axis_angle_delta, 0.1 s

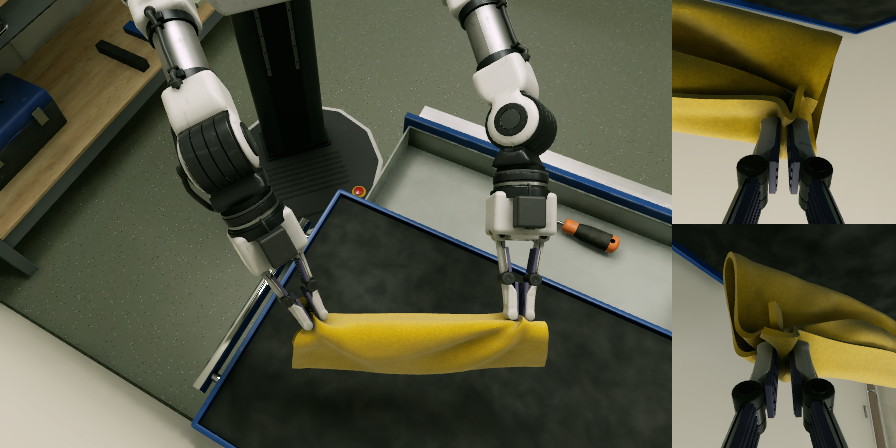R 868 -118 1165, 63 21 -75, -31 95 1, 8. L 939 120 1168, 86 -32 -40, 34 94 -1, 5. Camera 1087 -117 1766, -47 9 -88, 28 96 -5

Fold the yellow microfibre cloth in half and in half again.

right position: 0.0 0.0 0.0; rotation: -0.18 -0.25 0.95 0.1; gripper: 0.5
left position: 0.0 0.0 0.0; gripper: 0.4
